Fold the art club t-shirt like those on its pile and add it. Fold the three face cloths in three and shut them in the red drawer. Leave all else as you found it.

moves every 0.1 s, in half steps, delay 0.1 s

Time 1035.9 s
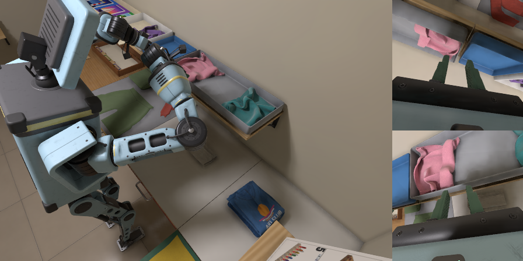C550 R491646453546569556564518425034e498638359 L458645493564569535439518577034e367637519

R554500550504498501500 L563502539499502497500
R553502551 L564502537499502497500
R551502550502498501500 L562500536499502497500
R550502552 L561502538499502497500
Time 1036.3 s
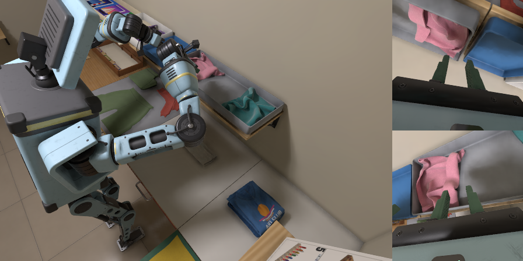C550 R502646464545568558565520426034e497639365 L472646501565568533440520578034e373639516

R551502553503498499500 L561504538499502497500
R551504553 L563504539499502497500
R551506550503498499500 L563504539499502497500
R549504549504498501500 L562504536499502497500
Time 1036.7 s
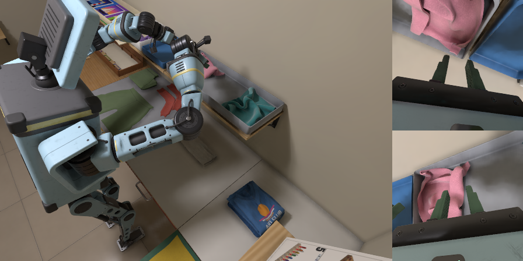C550 R514647476544568559565521427034e494640373 L486647510566568531441521578034e380639512

R546502547 L557502533499502497500
R537500539503498499500 L547500526
R526498529 L534498518499502497500
R513496516 L518496509
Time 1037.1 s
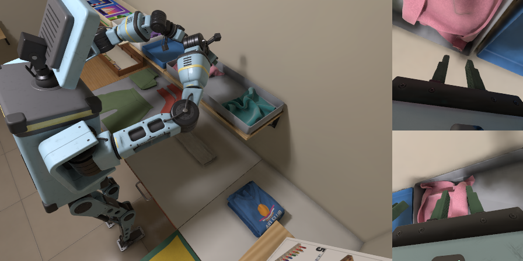C550 R523649486542568560566522429034e491640381 L498648517567567530443522579034e389639506

hold
L500498500
hold
R501502498 L501502498500498500500
